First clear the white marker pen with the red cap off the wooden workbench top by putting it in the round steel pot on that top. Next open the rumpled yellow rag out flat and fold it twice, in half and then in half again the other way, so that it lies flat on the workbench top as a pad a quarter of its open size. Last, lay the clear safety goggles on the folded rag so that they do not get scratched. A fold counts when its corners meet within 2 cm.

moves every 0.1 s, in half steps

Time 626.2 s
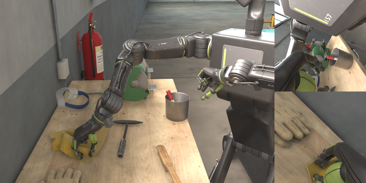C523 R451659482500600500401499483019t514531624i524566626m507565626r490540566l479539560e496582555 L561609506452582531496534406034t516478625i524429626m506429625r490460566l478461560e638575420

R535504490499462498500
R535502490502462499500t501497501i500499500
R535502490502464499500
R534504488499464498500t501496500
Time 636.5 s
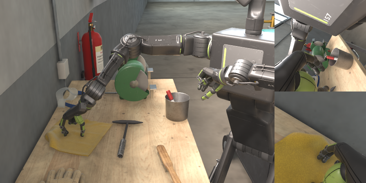C523 R431659521501600500402500521056t515512625i524582625m506582625r491540566l479539560e493580576 L561609506452582531496534406034t516478625i524429626m506429625r490460566l478461560e638575420

R509502507500498500500
R521502522500494500500
R530502536500490500500
R535502545502488499500m499500500
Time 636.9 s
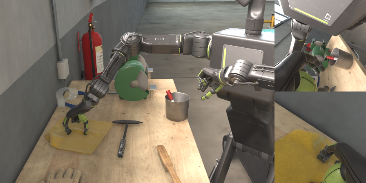C523 R435659526500600500401500516056t516511625i524583625m507582626r491540566l479539560e493580583 L561609506452582531496534406034t516478625i524429626m506429625r490460566l478461560e638575420

R539502548502486499500t499499499
R540504547500486500500t498499499i499499500
R537504544500486500500
R533502539501488497500t498499500
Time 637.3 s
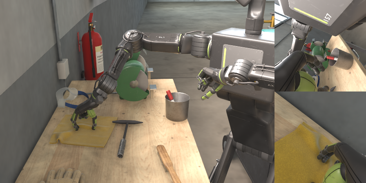C523 R442659535499600500400499506056t516511624i524583625m506583626r491540566l479539560e496579596 L561609506452582531496534406034t516478625i524429626m506429625r490460566l478461560e638575420

R526502531501492497500
R517502517
hold
Ri500499500
hold
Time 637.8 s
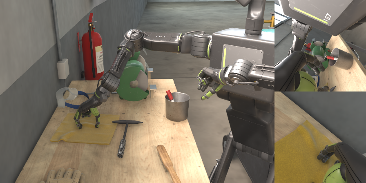C523 R444659537500600500400500503057t515511624i523583625m506583626r491540566l479539560e497580601 L561609506452582531496534406034t516478625i524429626m506429625r490460566l478461560e638575420

R502502495
R496502478m499499500
R489502459t500500501
R485502446500498500500
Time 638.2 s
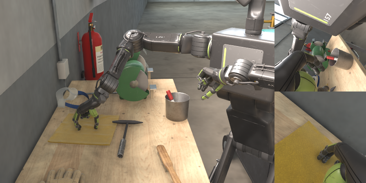C523 R443659533500600500400500504057t513510624i523581625m505581625r491540566l479539560e496580597 L561609507452582531496533406034t516478625i524429626m506429625r490460566l478461560e638575420

R487502441500496500500t501501501i501500500m501500500
R493500439t502502500m501501500
R497500439500496500500i500499500m501499500
R501502438500494500500t502506500i500497500m500497500r500500499l500500499
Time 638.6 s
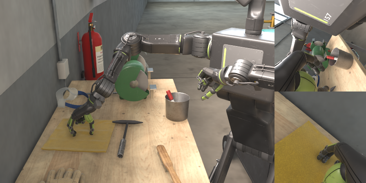C523 R440659521500600500400500501056t513511625i524581625m506581625r491540566l479539560e494580585 L561609506452582531496534406034t516478625i524429626m506429625r490460566l478461560e638575420

R504500439500494500500t502510499i499494500m500494499r500500497l500500497
R505500438500496500500t502507500i500495500
R506500440500496500500i500496500m500496500r500500497
R505500449500494500500t501501500i500497500m500497501r499500497l500500498
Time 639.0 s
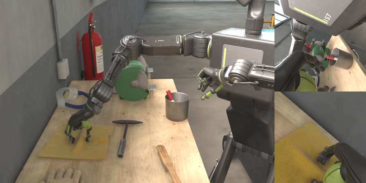C523 R440659508501600500400501498042t514518624i523576625m506576624r491540563l479539557e493582574 L561609506452582531496534406034t516478625i524429626m506429625r490460566l478461560e638575420

R504500464l500501498
R504500482i500498500m500498500r500501499
hold
Ri501499500m500499500r500500501l500500501
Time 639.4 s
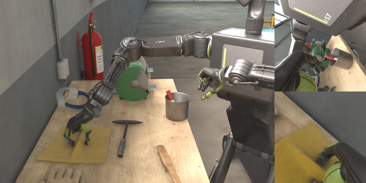C523 R440659503501600500400501496039t515519624i523573625m506573625r490541561l479540555e493582570 L561609506452582531496534406034t516478625i524429626m506429625r490460566l478461560e638575420

Rr500500502l500499502
hold
R502500499t501499500i500501500m500502500r500500502
R500500500t500495500i500506500m500507500r500500502l500500502
R498500501t500494500i500508500m500508500
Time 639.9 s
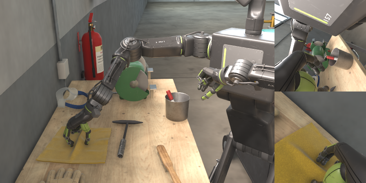C523 R439659503501600500400501496044t514517624i524576625m506576625r490541564l478539558e493583570 L561609506452582531496534406034t516478625i524429626m506429625r490460566l478461560e638575420

R496500501t501492500i500511500m500511500r500500502
R496502501t501492500i500509500m500509500l501500501
Rt501490500i500510500m500510501
R499500503t501491500i500508500m500508501r500500501
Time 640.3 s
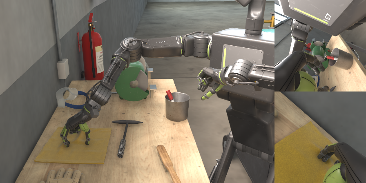C523 R438660503501600500400501496063t515509624i524586625m506586625r490541565l479539559e493583569 L561609506452582531496534406034t516478625i524429626m506429625r490460566l478461560e638575420

R499500503i500507500m500507501
R499502503t500495500
R501502502i500502500
Rt500503500i500499500m500501500
Rt500512500i500495500m500496499r500500498l500500499
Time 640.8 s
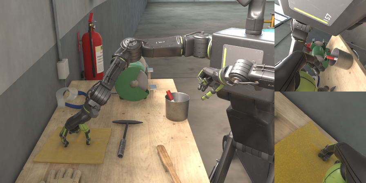C523 R438660503501600500400501496070t515504624i523591625m506588625r490541566l479539559e493583569 L561609506452582531496534406034t516478625i524429626m506429625r490460566l478461560e638575420

Rt501520499i500491500m500492499r500500497l500500497
Rt501520498i500490500m500490499
Rt501512499i500492500r500500497
Rt500506500i500493500m500493500r500500497l501501498
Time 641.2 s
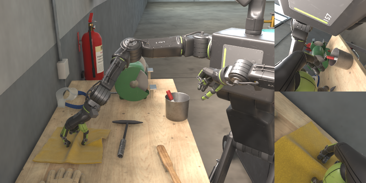C523 R438660503501600500400501496042t516524623i524582625m506579624r490540563l479539556e493583569 L561609506452582531496534406034t516478625i524429626m506429625r490460566l478461560e638575420

Rt499501501l501501498
Rt499499501i500496500r500500497l500501498
Ri500497500m500498501l500500498
Rt500499500i500497500m500498501r499501499
R502502499500498500500t500497500i500499500m500500501l501500500
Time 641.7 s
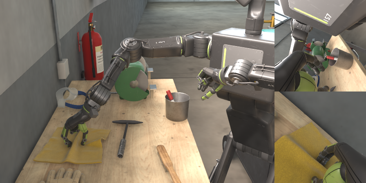C523 R438660503501600500400501496037t516524624i524577625m506575625r491540559l479540554e493583569 L561609506452582531496534406034t516478625i524429626m506429625r490460566l478461560e638575420

R500502494500496500500t499492500i500503500m500505500r500500502l501499502
R500502487502494499500t499488500i500507500m500509500r500499506l500499505
R498502484502492499500t500488500i500507500m500509500l500499505
R496500482500490500500t500489500i500506500m500507500r500500504
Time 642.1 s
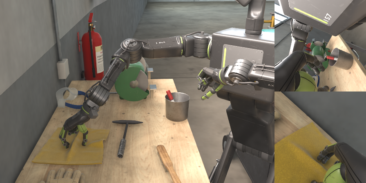C523 R437660500501600501400501492052t514514624i523581625m506581625r490540564l479539558e494584567 L561609506452582531496533406034t516478625i524429626m506429625r490460566l478461560e638575420

R496500482500490500500t501492500i500504500m501505500r500500502l500500502
R497500486500492500500t501495501i501503500m501504501
R500498487500494500500
R501482491500496500500t501500501
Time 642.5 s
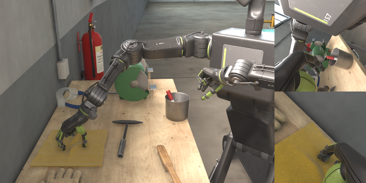C523 R435660497501600500401501486064t514506624i524585625m507586625r490540566l479539560e494584565 L561609506452582531496534406034t516478625i524429626m506429625r490460566l478461560e638575420

R503464497t501506500i500498500m500498500
R507450508501494502500t501521498i499490499m499490498r500501498l500500498
R517444517501488502500t502534493i498483498m499483496r500500497l501500497
R529454532503480501500t499500500i500498500m500498500r500500501l501500500
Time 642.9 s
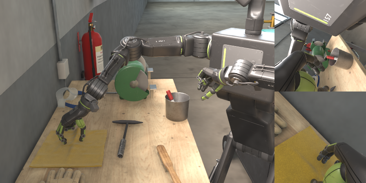C523 R436651498500600501402500481036t516525623i523576624m506577624r490540564l479539558e493580570 L561609506452582531496534406034t516478625i524429626m506429625r490460566l478461560e638574420

R537470544504470501500t499496501i501497501m500497501r500500502l500500502
R542482551505464502500t499497502i501499501r500500502l500500502
R544484550505462502500t502520495i499489498m500489498r500501498l500500498
R546486549504462501500t500501500i500499500m500499500r499500500l501500500
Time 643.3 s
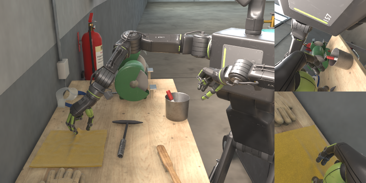C523 R444646508497600504409499458029t515528623i524571625m506572624r490540566l479539559e494577587 L561609506452582531496534406034t516478625i524429626m506429625r490460566l478461560e638575420

R545486548504464501500t500493501i500501501m500500501r500500501l500500501
R542488546505466502500r500500501
R540488545505466502500
R533490537503474501500
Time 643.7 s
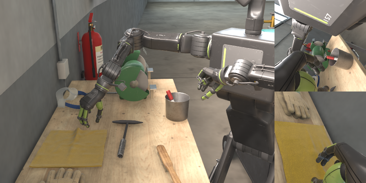C523 R453644518494600506424499435036t515522624i524572626m506573625r490541566l479539560e498578602 L561609506452582531496534406034t516478625i524429626m506429625r490460566l478461560e638575420

R524492525502482499500
R513496512502490499500
R508496504
hold
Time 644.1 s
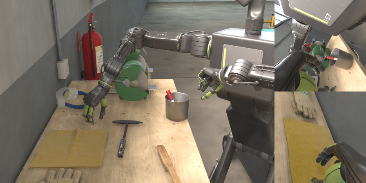C523 R456643522493600507430500429036t515521624i524572626m506573625r490541566l478539560e500578607 L561609506452582531496534406034t516478625i524429626m506429625r490460566l478461560e638575420

hold
hold
Re499494498
Re500480494
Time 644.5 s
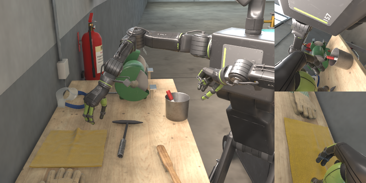C523 R456643522494600506430500429036t515521624i524572626m506573625r490541566l478539560e500578607 L561609506452582531496533406034t516478625i524429626m506429625r490460566l478461560e638574420

R502498499e498472490
Re498474490
R503494501e498470490 L502496499500500500500
Re499474492
